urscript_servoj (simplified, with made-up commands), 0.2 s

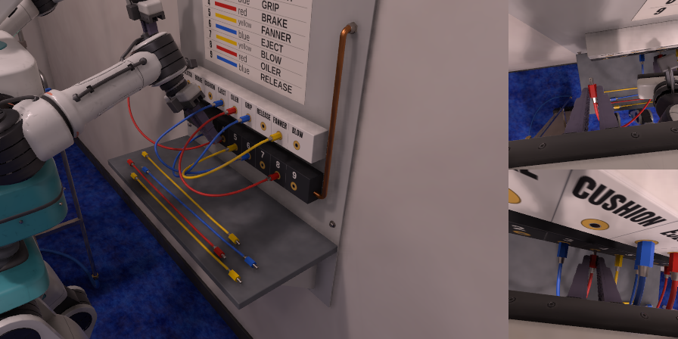R joints 103 -11 -115 66 -97 86 -109, 561 6 134, 40 -37 -84, 1 -91 41, 14. L joints 112 41 -88 87 -81 102 -132, 519 229 313, 14 1 -99, 1 -100 0, 14. Torso joints 357. Camera 7 -901 687, 52 67 -53, 80 -61 1
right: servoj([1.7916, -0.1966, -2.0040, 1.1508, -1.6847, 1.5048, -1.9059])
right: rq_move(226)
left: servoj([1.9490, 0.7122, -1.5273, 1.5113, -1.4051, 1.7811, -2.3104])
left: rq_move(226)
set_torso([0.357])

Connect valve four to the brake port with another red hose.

right: servoj([1.7908, -0.1964, -2.0047, 1.1479, -1.6886, 1.4984, -1.9104])
right: rq_move(254)
left: servoj([1.9485, 0.7123, -1.5273, 1.5098, -1.4048, 1.7811, -2.3122])
left: rq_move(255)
